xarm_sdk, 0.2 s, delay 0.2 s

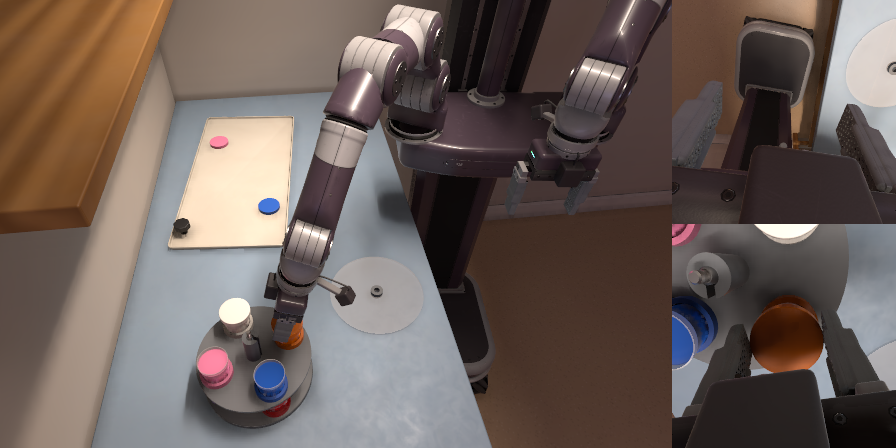R 466 -458 139, -1 -25 -97, -100 5 -1, 58. L 349 -5 323, 0 0 -100, 0 -100 0, 94. Base. Camera 914 -360 853, -70 0 -72, 0 100 0
right.set_servo_cartesian([465.7, -458.5, 139.1, -179.6, -14.4, -93.1])
right.set_gripper_position(526)
left.set_servo_cartesian([348.7, -4.9, 323.4, 179.9, -0.1, 0.0])
left.set_gripper_position(850)
base.move(0.0, 0.0, 0.0)

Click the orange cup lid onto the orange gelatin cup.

right.set_servo_cartesian([464.6, -459.3, 135.0, -180.2, -13.8, -93.0])
right.set_gripper_position(671)
left.set_servo_cartesian([350.3, -6.2, 322.9, 180.0, 0.0, 0.0])
